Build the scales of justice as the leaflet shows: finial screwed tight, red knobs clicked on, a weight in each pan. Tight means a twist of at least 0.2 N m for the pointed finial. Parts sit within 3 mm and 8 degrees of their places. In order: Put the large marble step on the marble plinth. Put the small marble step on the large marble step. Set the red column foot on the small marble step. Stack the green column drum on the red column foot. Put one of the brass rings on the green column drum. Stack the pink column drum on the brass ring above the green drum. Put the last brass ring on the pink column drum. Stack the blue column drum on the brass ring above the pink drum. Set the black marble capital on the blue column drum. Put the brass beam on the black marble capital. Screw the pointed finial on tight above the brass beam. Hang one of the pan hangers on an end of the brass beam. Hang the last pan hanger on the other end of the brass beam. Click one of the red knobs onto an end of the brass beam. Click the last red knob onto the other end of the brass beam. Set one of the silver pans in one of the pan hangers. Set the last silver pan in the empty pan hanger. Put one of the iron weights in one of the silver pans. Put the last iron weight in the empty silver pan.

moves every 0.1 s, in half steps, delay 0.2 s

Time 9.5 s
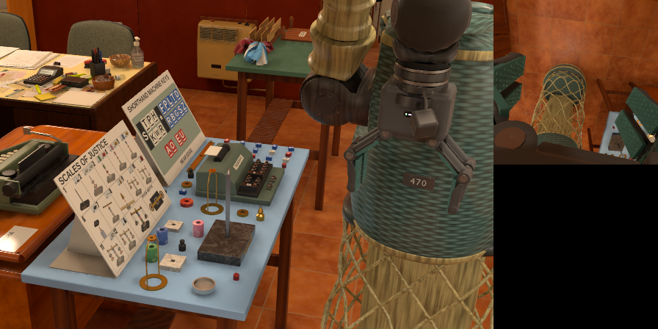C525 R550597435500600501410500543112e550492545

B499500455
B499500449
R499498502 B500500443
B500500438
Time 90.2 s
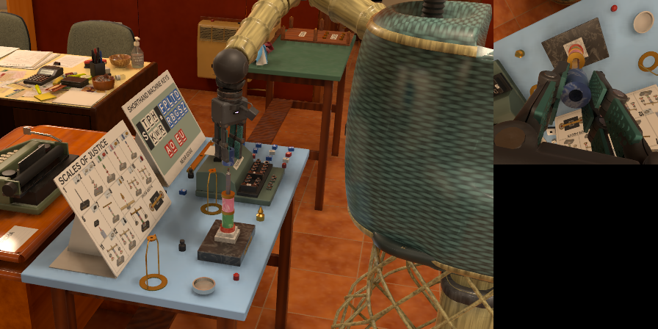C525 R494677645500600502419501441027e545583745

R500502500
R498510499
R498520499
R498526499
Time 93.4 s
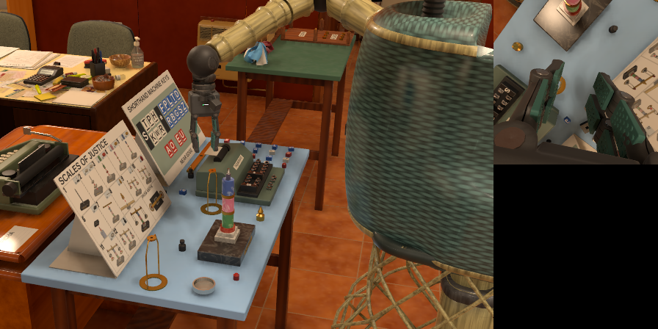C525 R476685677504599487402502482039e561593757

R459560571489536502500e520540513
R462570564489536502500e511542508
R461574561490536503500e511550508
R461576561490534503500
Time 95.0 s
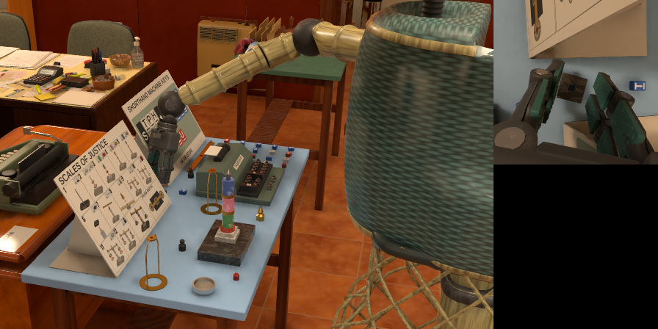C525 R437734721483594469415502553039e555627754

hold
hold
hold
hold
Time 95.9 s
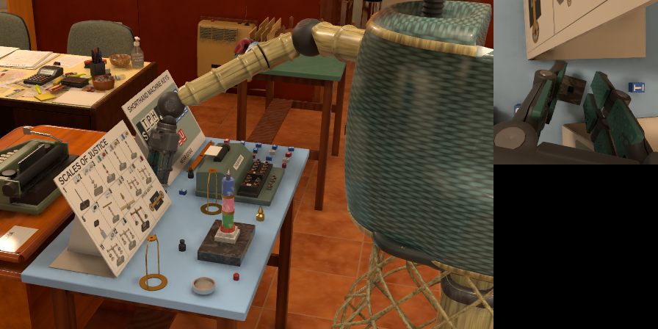C525 R437734720482594469415501553023e554627754

hold
hold
R499504494
R497514490
R497522488
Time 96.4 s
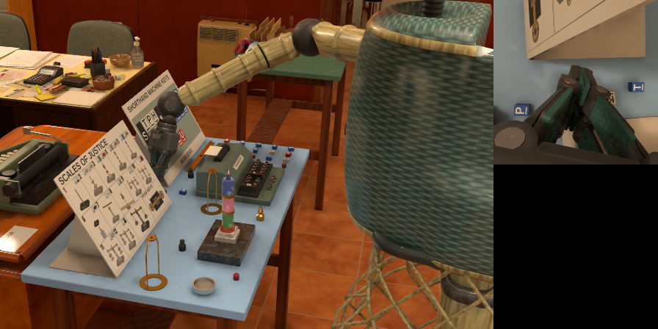C525 R437734720482594469415501553000e554627754

R494524488
R494520488
R494518488
R494514491
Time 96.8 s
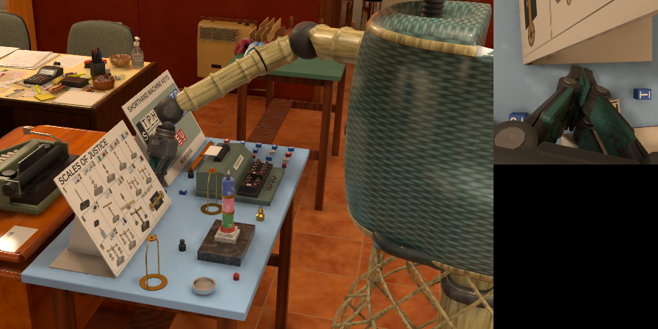C525 R436738718482594469415501553000e552629752

hold
hold
hold
hold
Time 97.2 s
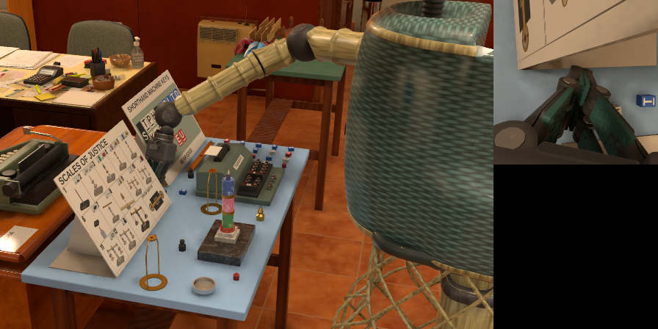C525 R435741717482594469415501553000e550631751

hold
R500502497
R500504497
R500504497
R500504500
R505506504
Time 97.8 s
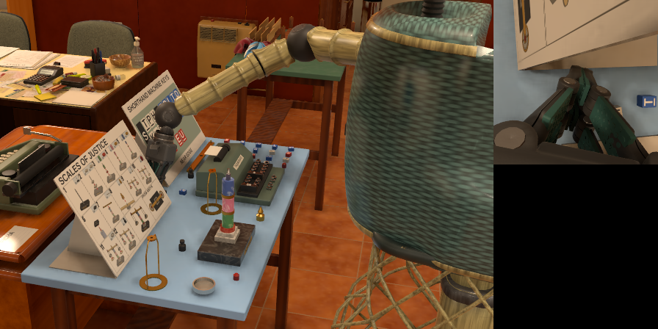C525 R435741716482594470415501553000e550631751

R510506507
R513506510
R511506508
R508506506
hold
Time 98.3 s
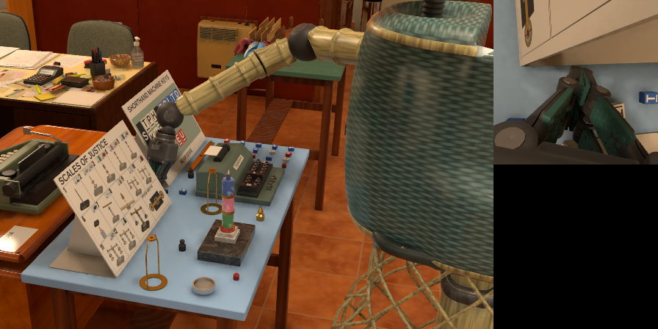C525 R437741718482593470415501553000e552631752

hold
R502494501505500496500
R503484502510500493500
R502480504517500488500
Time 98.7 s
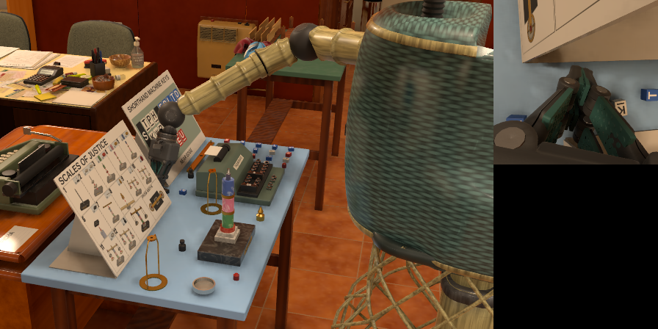C525 R437741718482593470415501553000e552631752

R504488505522500484500
R506494509525498484500e463468480
R507500510528498483500e462472477
R509502512528500483500e458472473
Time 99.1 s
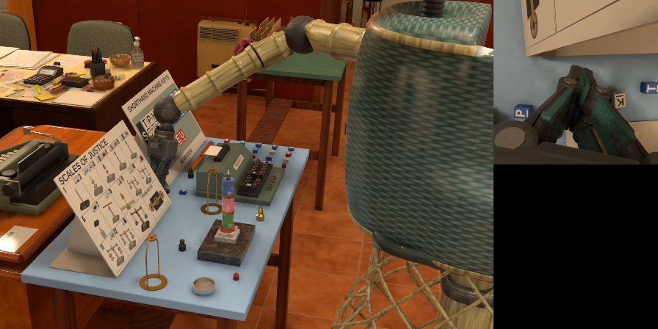C525 R438739720489597480416502554000e547624750

R506500509525500484500e459474471
R502498507516500489500e478488483
hold
hold
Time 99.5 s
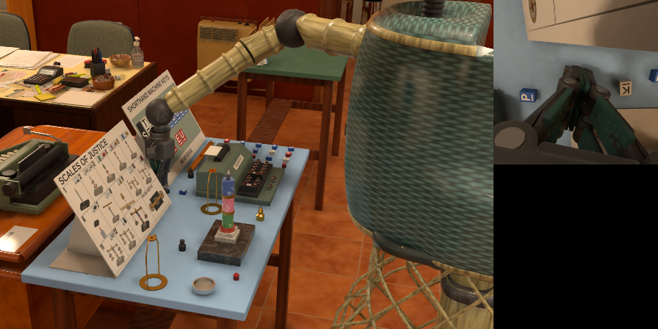C525 R440739722502600500415502553000e538618745

hold
hold
hold
R501498498502500501540
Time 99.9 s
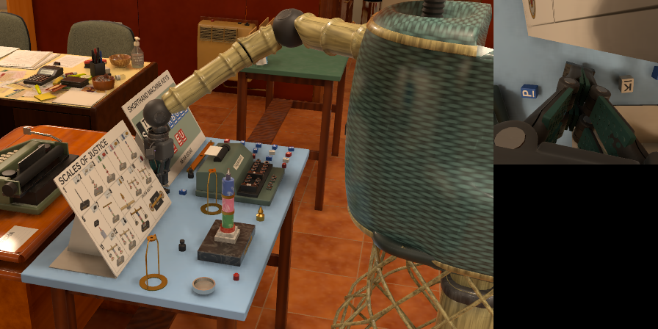C525 R440739723503600501416502553000e538618745

R500500500502500501540
R500500500500500500540
R501500498498500499540
R501498498500500500517
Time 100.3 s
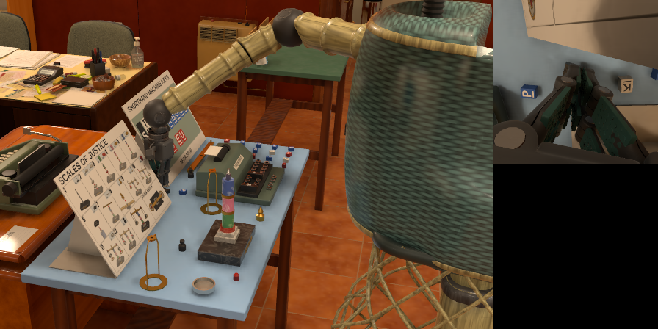C525 R440738723502600502415501553012e538618745

hold
R500504500
R500514500
R500522500
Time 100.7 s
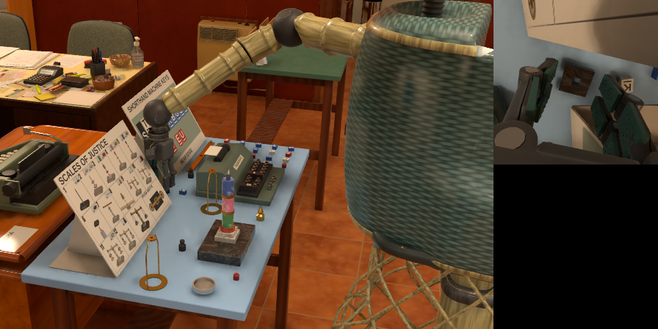C525 R440738723502600501415501553054e538618745

R500524500
R500522500
R500522497
R500516497
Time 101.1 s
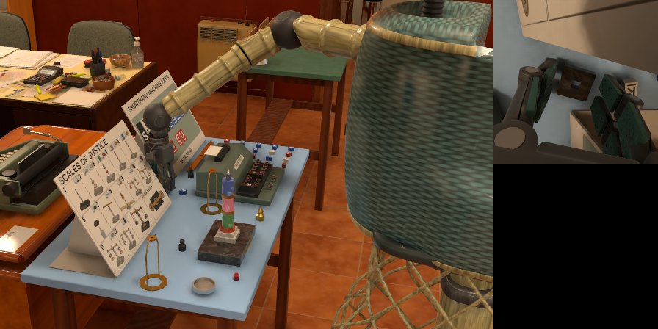C525 R440743723503600501415501553054e537621743

R500508500
hold
hold
R500502500500500500479
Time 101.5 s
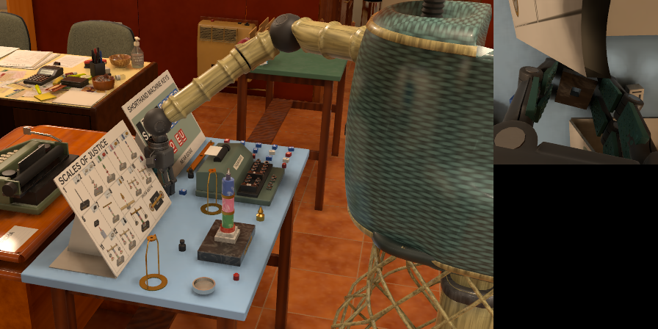C525 R440746723502600501415501553053e536622743

hold
hold
hold
R505486496
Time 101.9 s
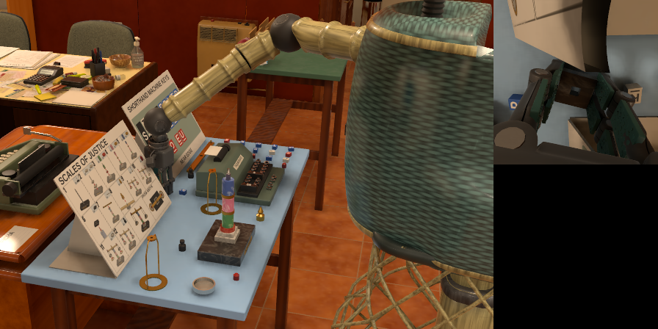C525 R440745723502600501415501553039e536622743

R506458492501498498500e508474509
R514428481501496498504e520456517
R532412467500494500500e531444526
R543408460500492500500e540436527
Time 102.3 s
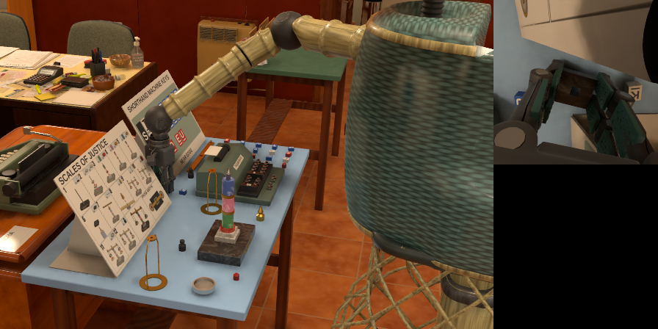C525 R440742722502600502415501553039e537619744

R548410456498492499500e539436524
R551412453500492497500e539442522
R549410452500492497500e534446518
R552414451500492497500e534452515
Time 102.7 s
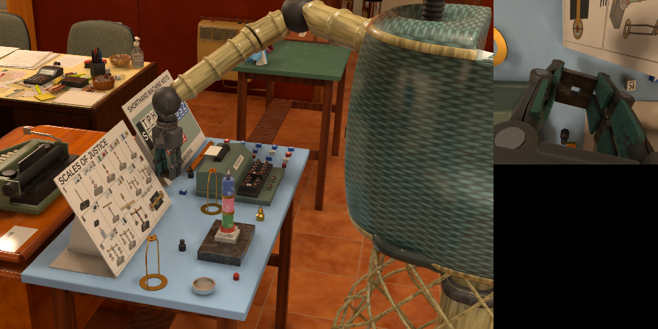C525 R448724714501600502413500549039e545606750

R551412453498492499500e535450514
R552414451498492499500e536450512
R551412453500492497500e536448509
R551414449500492497500e531452506
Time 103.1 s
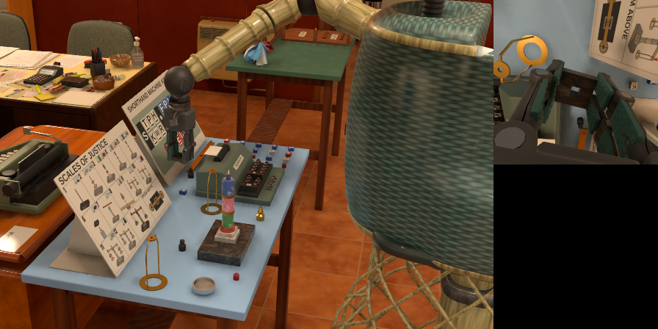C525 R459705704501600502410500543039e553595753

R552418444500492497500e528454503
R554430435500494497500e519462502
R553446423498492499500e506468495
R552466411498492499500e490474487
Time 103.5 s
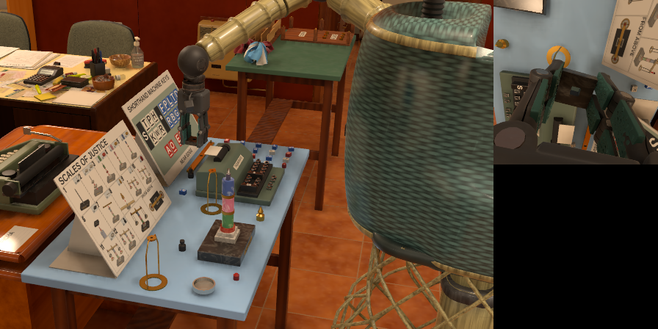C525 R470686693501600502408500538039e561584755

R551486403500492497500e475484484
R547500398500492497500e461488478
R545508397498492499500e450490467
R544510398500492500500e447492467
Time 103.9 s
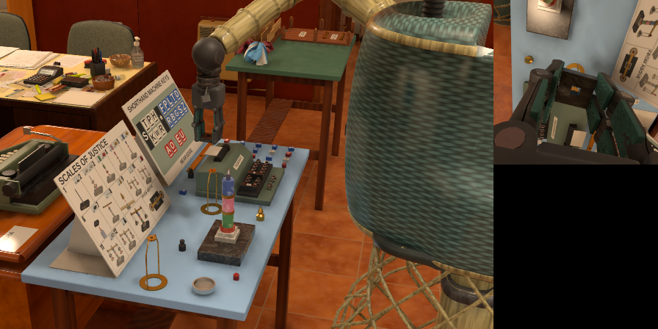C525 R481678675501600502406500533039e559578753

R543510400500492500500e444496465
R538510413498494499500e448498466
R529508432498496499500e459498471
R519502459498496499500
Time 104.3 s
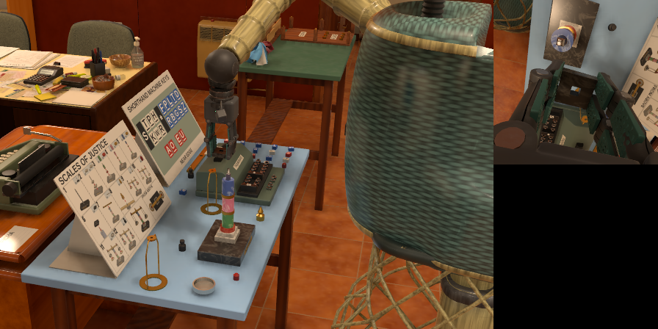C525 R490680653501600503404500527039e548576745

R508500483
hold
hold
hold
